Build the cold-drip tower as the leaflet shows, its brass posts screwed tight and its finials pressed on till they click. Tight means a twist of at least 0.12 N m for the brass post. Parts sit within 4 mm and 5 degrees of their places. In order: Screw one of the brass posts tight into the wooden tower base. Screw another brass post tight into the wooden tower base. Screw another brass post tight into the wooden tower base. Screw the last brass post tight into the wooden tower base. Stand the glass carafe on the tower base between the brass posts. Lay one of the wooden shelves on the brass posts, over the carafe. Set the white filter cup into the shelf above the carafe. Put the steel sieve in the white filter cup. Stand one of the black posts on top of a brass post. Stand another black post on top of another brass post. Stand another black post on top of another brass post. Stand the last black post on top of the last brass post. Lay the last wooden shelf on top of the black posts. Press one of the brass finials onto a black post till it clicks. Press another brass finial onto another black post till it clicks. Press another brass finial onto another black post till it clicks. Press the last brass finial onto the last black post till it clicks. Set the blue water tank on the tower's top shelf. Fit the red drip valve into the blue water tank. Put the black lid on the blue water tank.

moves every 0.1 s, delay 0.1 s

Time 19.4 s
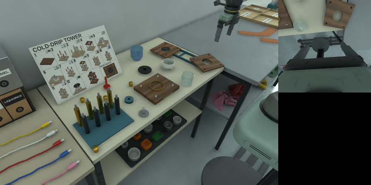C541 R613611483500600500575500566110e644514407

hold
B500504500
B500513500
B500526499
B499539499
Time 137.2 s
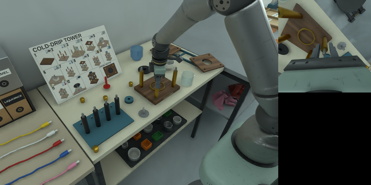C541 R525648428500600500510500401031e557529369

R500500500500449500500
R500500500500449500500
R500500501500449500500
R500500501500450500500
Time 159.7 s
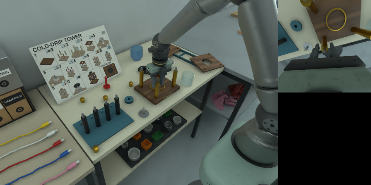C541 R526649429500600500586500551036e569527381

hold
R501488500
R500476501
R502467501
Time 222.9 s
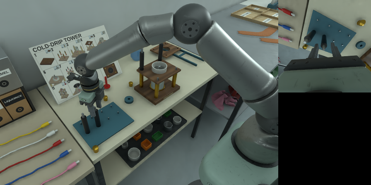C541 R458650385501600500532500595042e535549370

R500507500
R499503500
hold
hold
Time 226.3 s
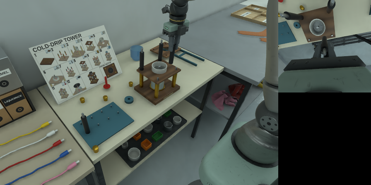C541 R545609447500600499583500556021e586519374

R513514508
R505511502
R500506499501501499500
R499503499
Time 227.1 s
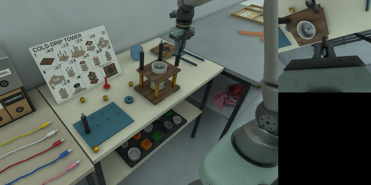C541 R551616452501600500585500552021e586520378

hold
R500502499
R500504499
R499505499
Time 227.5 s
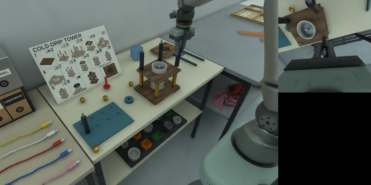C541 R551617451501600500585500552021e586520377

R499505500
R500504500
R501504500
R501504500500500501500
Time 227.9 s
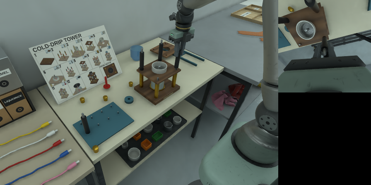C541 R551619451501600500585500552021e586520378

R500505500
R500505500
R499505500
R499504500
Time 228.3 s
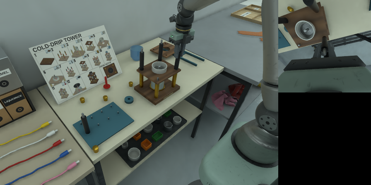C541 R551621451500600500585500552021e586520379

R500504500
hold
R500500500
hold
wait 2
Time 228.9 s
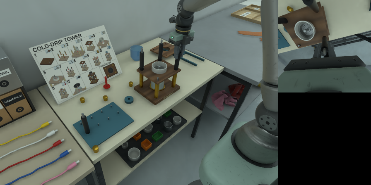C541 R551622451500600500585500552021e585521379

hold
hold
R500500500500500500515
hold
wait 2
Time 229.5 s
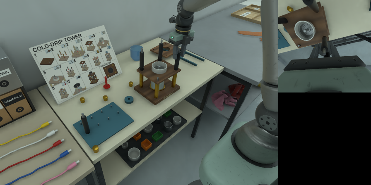C541 R551622451500600500585500552036e585521379

hold
hold
R500487500
R499473500
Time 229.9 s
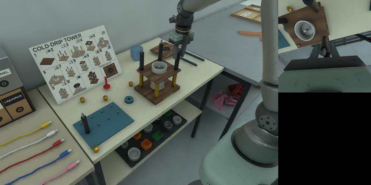C541 R551621451500600500585500552036e585521379

R499465499
R496465498
R483472489499496500500
R469483479499492500500
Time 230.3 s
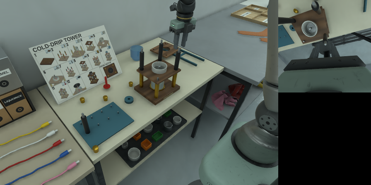C541 R550606450500600500585500553036e588518375

R462497473500491500500
R462506471500491500506
R461510469500490500500
R460511469500490500500
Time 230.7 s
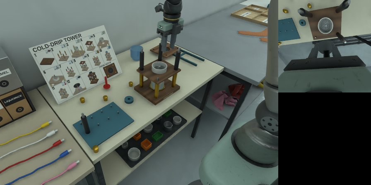C541 R533606438500600499577500564042e585518371

R459511468500490500500
R459511468500490500500
R457510469500490500500
R455509469500489500500
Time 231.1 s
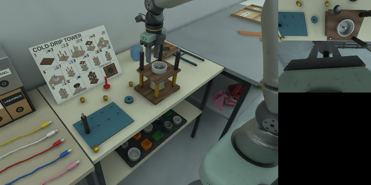C541 R515610424501600500566500575042e579519369

R455510469500490500500
R456512469500490501500
R457512469500490501500
R457512468500490500500
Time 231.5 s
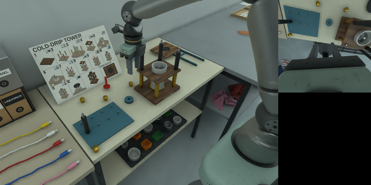C541 R495615410500600500553500585042e570523370

R458513468500490500500
R458514470500490500500
R459512470500490501500
R459510470500490501500
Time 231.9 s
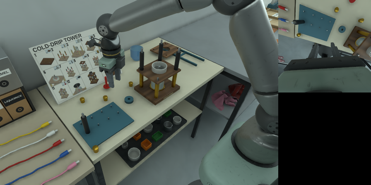C541 R476621396501600500539500592042e557529370

R460510471500490500500
R459512471500490500500
R459515472500490501500
R462518474500491501500
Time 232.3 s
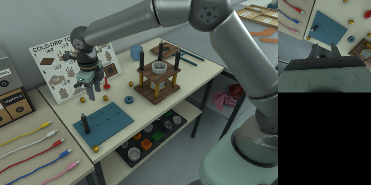C541 R458626383501600500524500597042e544539368

R471523480500493500500
R481525486500496500500
R491520494500498501500
R498512499
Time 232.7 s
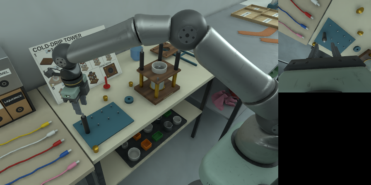C541 R447636375501600500515500599042e532551365

R501506500
R500503500
hold
R500500500
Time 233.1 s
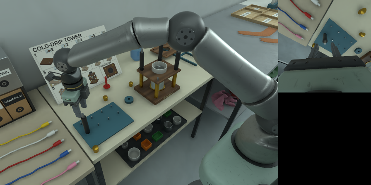C541 R447638375500600500515500599042e532552365

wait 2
R500513501
R501525501
R501530501
R501527501
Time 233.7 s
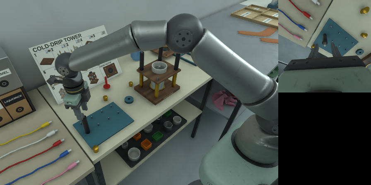C541 R447644375501600500515500599042e530554366

R501522501
R500513501
R500505500
R499502500
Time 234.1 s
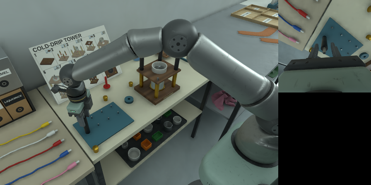C541 R447653376500600500515500599042e528557366

hold
R499500501500500500468
hold
R500500500
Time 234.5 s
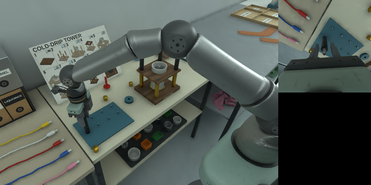C541 R447654376500600500515500599024e528558366

hold
hold
hold
R500490500
R502480500
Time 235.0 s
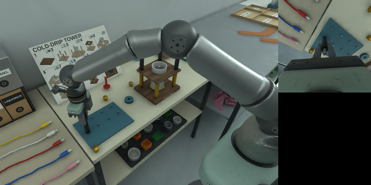C541 R447653376501600500515500599021e528558366

R509471503500502500500
R516468509500504500500
R526470517500507500500
R534475524500509500500
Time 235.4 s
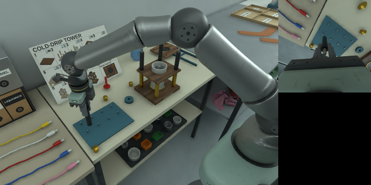C541 R452641379500600500519500598021e533550366

R538479527500510500500
R540481526500510499500
R540483526500510499500
R539483528500510500500
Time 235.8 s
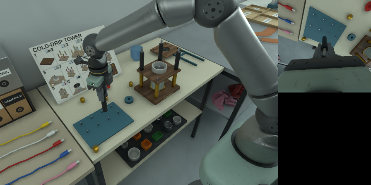C541 R469631390500600500534500594021e547537369

R540484529500510500500
R540484528500510499500
R540482527500510499500
R540481527500510500500
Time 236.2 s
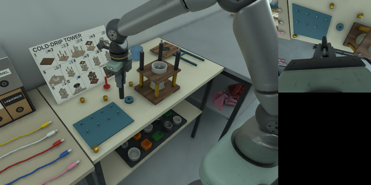C541 R487624403500600500548500588021e560528370

R541482528500510500500
R541484528500510499500
R541484527500510499500
R540483525500510500500
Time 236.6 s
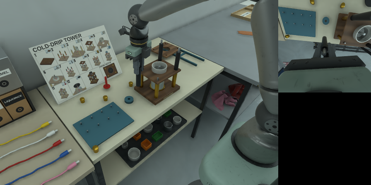C541 R505616415500600501561500579021e572521369

R540486525500510500500
R538490524500509500500
R531499520500508499500
R523508514500506499500
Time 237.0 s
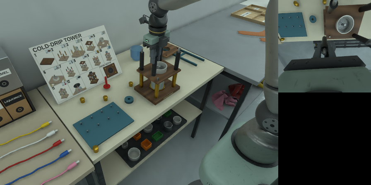C541 R522611426500600501572500569021e581518368

R512512508500503500500
R503510503
R499506501
R498502500
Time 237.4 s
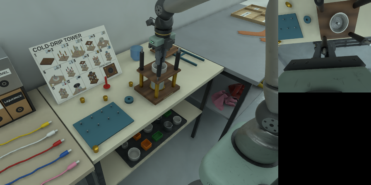C541 R526616429500600500575500566021e582518369

R499500500
hold
hold
R499501500
R498503500
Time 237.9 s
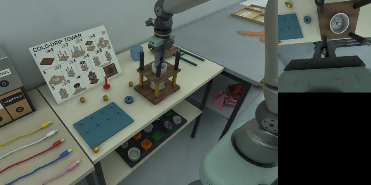C541 R526616429500600500575500566021e582518369

R499504500
R500504500
R501504500
R500504500
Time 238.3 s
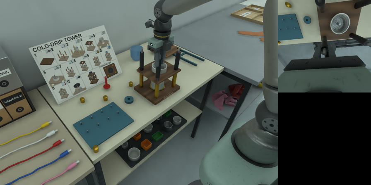C541 R526618429500600501575500566021e581518370

R499505500
R499505500
R499505500
R500505500
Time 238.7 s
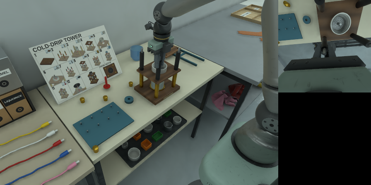C541 R526620429500600500575499566021e580519371

R500505500
R500505500
R499503500
R500500500
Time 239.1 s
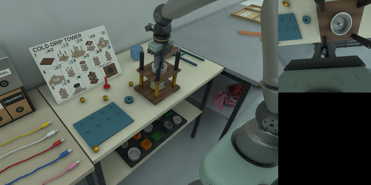C541 R526621429500600500575500566021e580519371

hold
hold
hold
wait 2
R500500500500500500515
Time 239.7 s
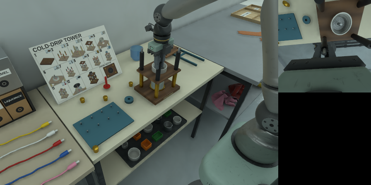C541 R526621429500600500575500566021e580519371

hold
hold
hold
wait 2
R500487499
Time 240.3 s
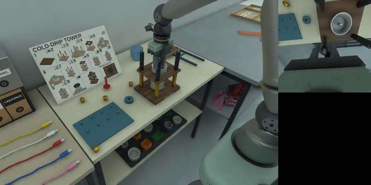C541 R526621429500600500575500566036e580519371

R499473499
R499465499
R501465504
R506468521503500503500
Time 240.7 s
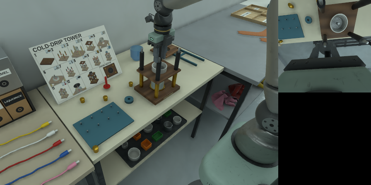C541 R525609429500600501575500566036e583517368

R511474539506500505500
R512482550507499507500
R512490555508499507540
R511494556508499507540
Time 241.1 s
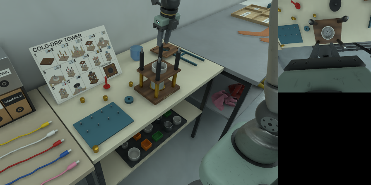C541 R530599446491599509574500567036e586517369

R510496555508499508531
R511500556509499508500
R512504556509499508500
R512512553508499508500
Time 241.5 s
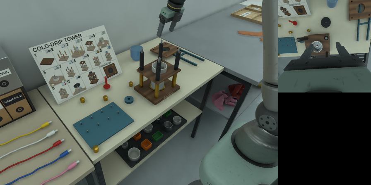C541 R535598471480596521573500568079e586521379

R512519550508499507500
R512525548508499507500
R512530545508499507500
R512535542507499507500
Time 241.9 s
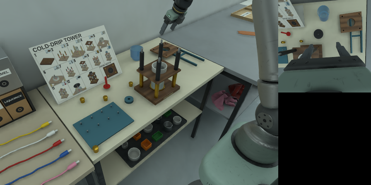C541 R540607493469590531572501569079e587527392

R510538539506499506500
R511540537506499505500
R511539535506500506500
R508538534506500506500
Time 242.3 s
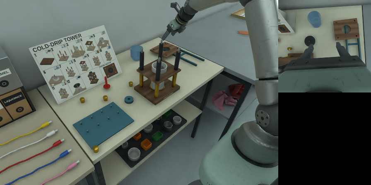C541 R545624511462584538571500571079e592537407

R506539534506499505500
R505540533506499505500
R506540533506499506500
R504540534506500506500
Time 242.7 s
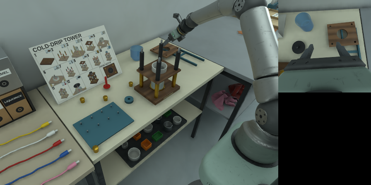C541 R548641526455577545570500571079e599552421

R502540534505500505500
R496536528504499504500
R492529521
R492520513501500501500
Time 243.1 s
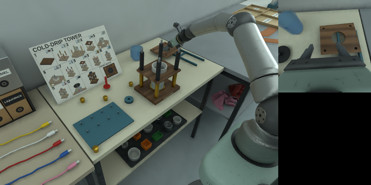C541 R549657540449571549569500572079e603574432

R493513507
R496506504
hold
R500500501
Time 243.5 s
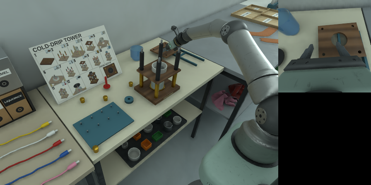C541 R546662543449571549569500572079e600583435

hold
hold
hold
R496506505
R491513510
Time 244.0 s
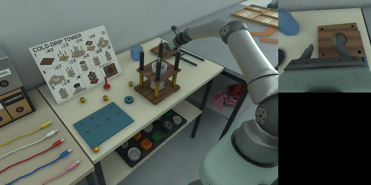C541 R546662543449571549569500572079e600583435

R489517512
R490514511501501500500
R493510508
R496507504
